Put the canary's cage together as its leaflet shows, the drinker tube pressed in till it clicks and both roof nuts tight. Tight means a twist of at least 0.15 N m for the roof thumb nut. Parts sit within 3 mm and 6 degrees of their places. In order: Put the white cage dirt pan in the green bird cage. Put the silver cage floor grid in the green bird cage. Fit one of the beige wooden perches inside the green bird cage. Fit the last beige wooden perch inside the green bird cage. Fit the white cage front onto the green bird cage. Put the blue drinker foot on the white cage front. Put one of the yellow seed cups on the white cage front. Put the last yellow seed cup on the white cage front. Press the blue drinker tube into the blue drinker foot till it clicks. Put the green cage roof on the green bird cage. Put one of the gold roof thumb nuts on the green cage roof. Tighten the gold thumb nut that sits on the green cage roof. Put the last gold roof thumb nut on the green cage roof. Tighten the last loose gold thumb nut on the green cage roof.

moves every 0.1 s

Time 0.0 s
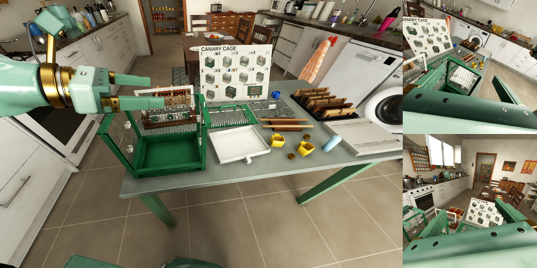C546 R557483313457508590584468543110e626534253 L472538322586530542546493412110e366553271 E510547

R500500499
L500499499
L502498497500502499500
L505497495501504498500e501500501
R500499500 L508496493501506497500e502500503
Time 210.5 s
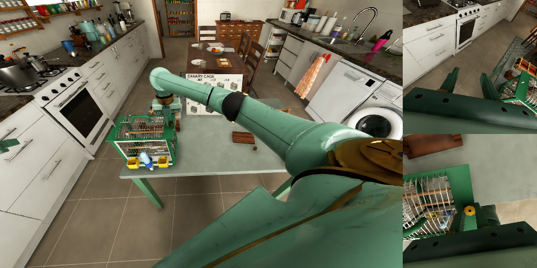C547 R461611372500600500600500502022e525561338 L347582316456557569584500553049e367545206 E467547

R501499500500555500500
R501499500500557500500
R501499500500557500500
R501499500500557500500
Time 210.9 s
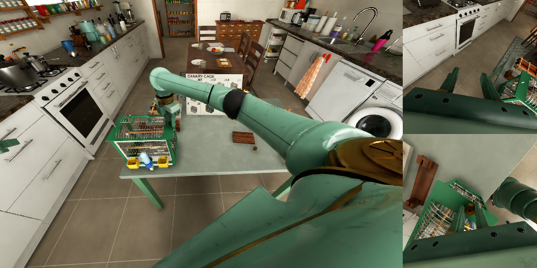C547 R461611372500600500570500428022e525560339 L347582316456557569584500553049e367545206 E467547

R501499500500557500500
R501499500500557500500
R501498500500557499500
R501498500500557499500
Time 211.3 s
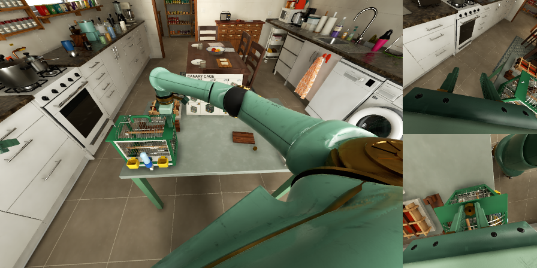C547 R461611372500600499495499400022e526557340 L347582316456557569584500553049e367545206 E467547

R501498500500557500500
R501498500500557500500
R501498500500557500500
R501498499500557500500
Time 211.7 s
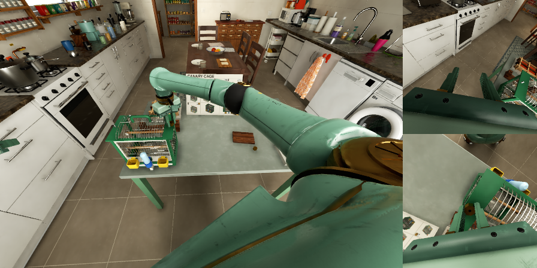C547 R461612372500600500423499436022e526555340 L347582316456557569584500553049e367545206 E467547

R501498499500557500500
R501498499500557500500
R501498499500557500500
R501498499500557500500
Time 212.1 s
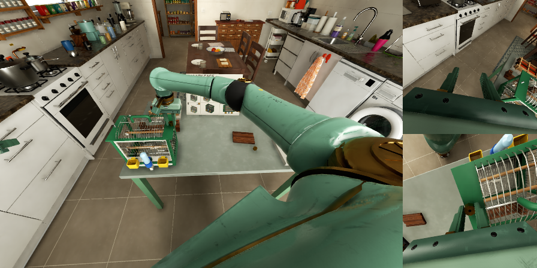C547 R461612372500600500401500513022e527553341 L347582316456557569584500553049e367545206 E467547

R501498499500557500500
R501498500500556500500e500489501
R501498500500547500500
R501498500500535500500
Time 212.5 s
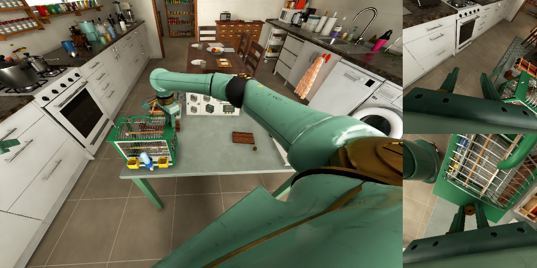C547 R461612372500600500435500576022e526550342 L347582316456557569584500553049e367545206 E467547

R500498500500520500500
R500498500500508500500
hold
hold
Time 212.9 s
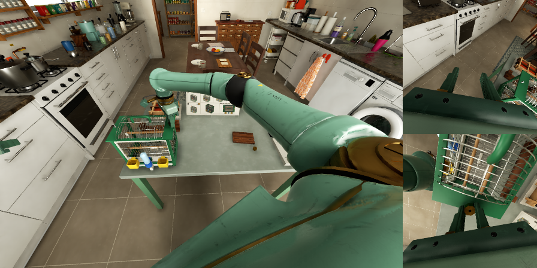C547 R461612372500600500445500583022e526549342 L347582316456557569584500553049e367545206 E467547

R500498500500499500515
R500498500500499500512
hold
R501499499500500500500
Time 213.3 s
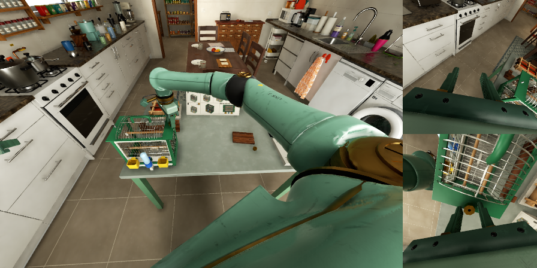C547 R461612372500600500444500583034e526549342 L347582316456557569584500553049e367545206 E467547

R501500499500498500500
R501500499500483500500
R500500499500464500500
R500499499500452500500
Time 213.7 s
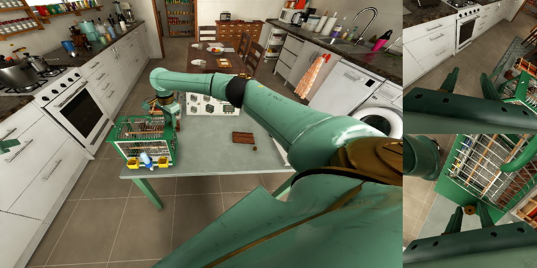C547 R461612372500600500420500560034e526550341 L347582316456557569585500553049e367545206 E467547

R500500500500448500500
R500500500500448500500
R500500499500448500500
R500499499501447500500
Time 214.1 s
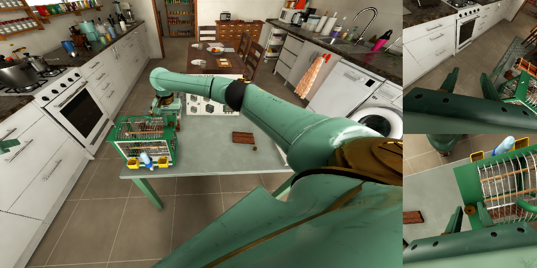C547 R461612372499600500400499498034e526553341 L347582316456557569585500553049e367545206 E467547

R501500499501447500500
R501500500500447500500
R501500500500448500500
R500500500500448500500
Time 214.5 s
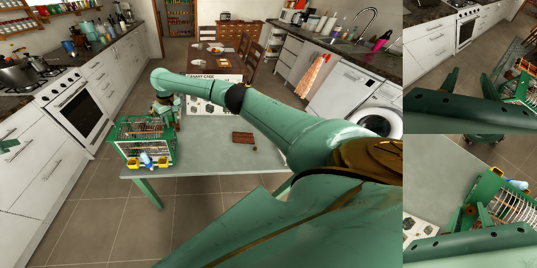C547 R461612372499600500436499423034e526556340 L347582316456557569585500553049e367545206 E467547

R500499499500447500500
R500499499500447500500
R500500500501447500500
R501500500501448500500
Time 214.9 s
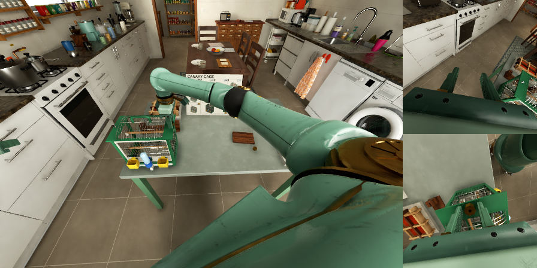C547 R461612372499600500498500400034e526558340 L347582316456557569584500553049e367545206 E467547

R501500499500448500500
R501500500500447500500
R500500500500447500500
R500499499501447500500
